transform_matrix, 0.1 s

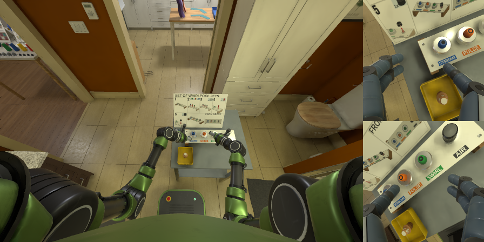R 497 -238 169, 48 -2 -87, -53 -80 -27, 84, tips 0 -51 145, 12 50 147, -12 50 147. L 524 -9 167, 55 -18 -82, -45 -89 -11, 69, tips 0 44 146, 12 -43 147, -12 -43 147. Base. Camera 102 0 1005, 54 1 -84, 1 -100 0
right matrix: 0.694 -0.533 0.484 0.497 -0.599 -0.800 -0.022 -0.238 0.399 -0.275 -0.875 0.169; gripper: 0.084; thumb: 0.000 -0.051 0.145; index: 0.012 0.050 0.147; middle: -0.012 0.050 0.147
left matrix: 0.702 -0.452 0.550 0.524 -0.427 -0.886 -0.183 -0.009 0.570 -0.106 -0.815 0.167; gripper: 0.069; thumb: 0.000 0.044 0.146; index: 0.012 -0.043 0.147; middle: -0.012 -0.043 0.147
base: 0.000 0.000 0.000

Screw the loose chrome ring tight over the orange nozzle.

right matrix: 0.660 -0.533 0.529 0.489 -0.612 -0.790 -0.033 -0.245 0.436 -0.302 -0.848 0.173; gripper: 0.085; thumb: 0.000 -0.052 0.145; index: 0.012 0.051 0.147; middle: -0.012 0.051 0.147
left matrix: 0.703 -0.452 0.550 0.524 -0.427 -0.886 -0.183 -0.009 0.570 -0.106 -0.815 0.167; gripper: 0.070
